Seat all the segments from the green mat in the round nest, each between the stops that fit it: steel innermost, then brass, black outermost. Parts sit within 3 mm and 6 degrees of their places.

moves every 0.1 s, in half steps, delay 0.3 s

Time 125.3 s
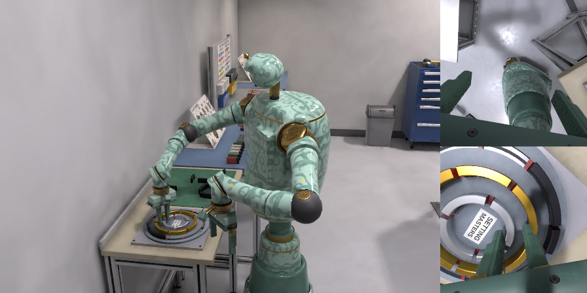C521 R435730634500600499420500441025e458653699 L495703546499600500450499586110e554645503

R544502609502538498500
R544500607502538498500
R544500607500538498500
R542500610500538500500
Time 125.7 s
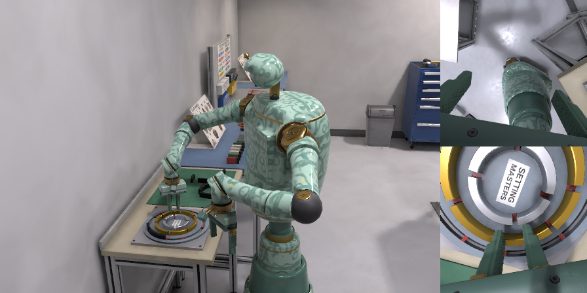C521 R444730656500600499406500465025e463651722 L495703546499600500450499586110e554645503

R544502609502538500500
R544502607502538500500
R544500607500538498500
R542500608500538498500
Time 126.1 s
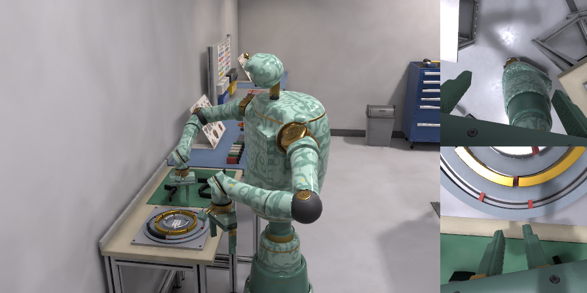C521 R452730679500600499400500492025e474647743 L495703546499600500450499586110e554645503

R542500608502538500500
R541500606502538500500
R540500598500538500500
R535500586500538500500
